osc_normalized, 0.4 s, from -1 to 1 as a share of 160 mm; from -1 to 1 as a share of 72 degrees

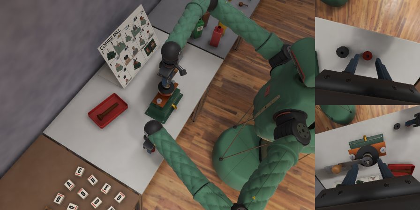R 714 69 248, 0 0 -100, 38 93 0, 56. L 739 355 35, 0 0 -100, 38 93 0, 48. Camera 690 898 1384, 4 -51 -86, -99 -15 4

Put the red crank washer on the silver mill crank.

[-0.073, -0.120, 0.269, 0.000, 0.000, 0.000, -0.03, -0.002, 0.002, 0.001, 0.000, 0.000, 0.000, 0.12]
